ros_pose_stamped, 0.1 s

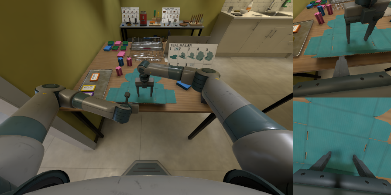R 662 14 795, 0 0 -100, 1 -100 0, 90. L 541 111 829, 70 0 -71, 1 -100 0, 0. Base. Head 0 50. Camera 132 1 1401, 64 0 -77, 0 -100 0
right_pose: {position: {x: 0.6619, y: 0.0145, z: 0.7951}, orientation: {x: -1.000, y: -0.004, z: -0.002, w: 0.000}}
right_gripper: {position: 0.0896}
left_pose: {position: {x: 0.5409, y: 0.1110, z: 0.8293}, orientation: {x: -0.924, y: -0.003, z: -0.381, w: 0.001}}
left_gripper: {position: 0.0000}
base: {forward: 0.0000, left: 0.0000, turn_left: 0.000}
head: {pan: -0.001, tilt: 0.873}

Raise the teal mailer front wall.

right_pose: {position: {x: 0.6609, y: 0.0141, z: 0.7919}, orientation: {x: -1.000, y: -0.005, z: 0.000, w: 0.000}}
right_gripper: {position: 0.0899}
left_pose: {position: {x: 0.5588, y: 0.1106, z: 0.8362}, orientation: {x: -0.923, y: -0.003, z: -0.385, w: 0.000}}
